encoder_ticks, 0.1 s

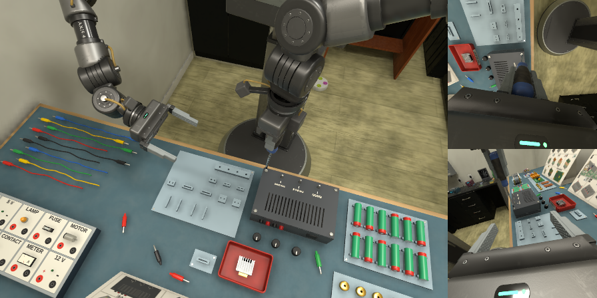R joints 81 40 -121 92 9 40 -114, 513 -86 167, -11 96 -25, 99 12 0, 110. L joints 118 15 -121 121 -57 12 -83, 435 128 222, 0 0 -100, -100 10 0, 29. Torso joints 779. Base. Camera 777 200 719, -45 -28 -85, -50 86 -2
2964,2498,673,3090,2156,2505,748,110,3388,2222,674,3430,1399,2180,1100,29,779,0,0,2048

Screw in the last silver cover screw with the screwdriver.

2964,2498,673,3089,2156,2505,747,110,3383,2225,679,3431,1393,2177,1398,0,779,0,0,2048
